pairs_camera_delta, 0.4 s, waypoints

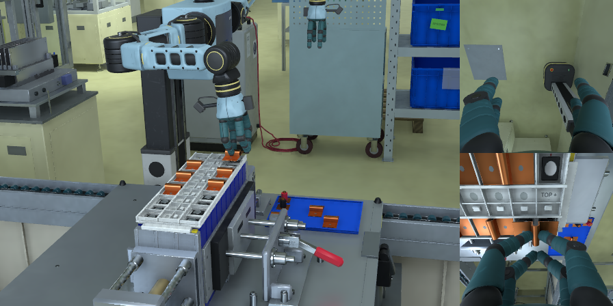R 23 -12 1543, 19 94 29, 25 -33 91, 6, tips 18 -12 130, 19 10 130, -19 7 130, -19 -4 131. L 317 -407 2347, 3 94 33, -25 33 -91, 112, tips 19 66 131, 19 -66 131, -19 -66 131, -19 66 131. Base. Camera 734, -3 -94 -33

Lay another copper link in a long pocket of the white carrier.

R: position x=+1 y=+12 z=+6 rotation rx=-0.1 ry=+0.0 rz=+0.0 grip=-6 thumb thumb_x=+0 thumb_y=+7 thumb_z=-3 index index_x=+0 index_y=-12 index_z=-5 middle middle_x=+0 middle_y=-11 middle_z=-6 ring ring_x=+0 ring_y=+11 ring_z=-6 | L: position x=+0 y=+0 z=+1 rotation rx=+0.0 ry=+0.0 rz=-0.1 | base forward=+0 left=+0 turn_left=+0.1
